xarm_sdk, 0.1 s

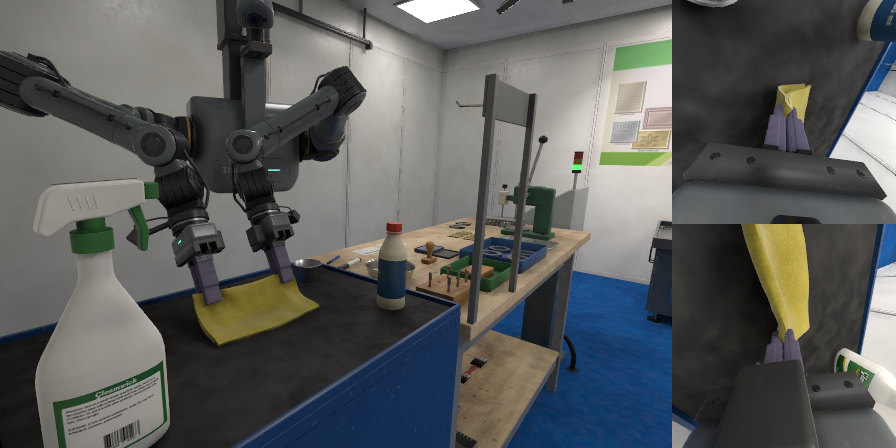R 540 -197 1012, 46 15 -88, 84 26 48, 6. L 488 -46 1012, 47 15 -87, 83 27 49, 5. Base. Camera 1165 -278 1254, -87 45 -18, 46 89 2
right.set_servo_cartesian([539.9, -197.1, 1012.1, 151.1, -0.6, 107.7])
right.set_gripper_position(53)
left.set_servo_cartesian([488.5, -46.0, 1011.8, 150.8, 0.2, 107.8])
left.set_gripper_position(49)
base.move(0.0, 0.0, 0.0)

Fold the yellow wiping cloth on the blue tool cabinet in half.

right.set_servo_cartesian([527.9, -201.3, 1003.7, 148.8, -0.2, 107.6])
right.set_gripper_position(45)
left.set_servo_cartesian([476.3, -50.4, 1003.7, 148.6, -0.2, 107.8])
left.set_gripper_position(39)
base.move(-0.1, 0.2, 0.0)
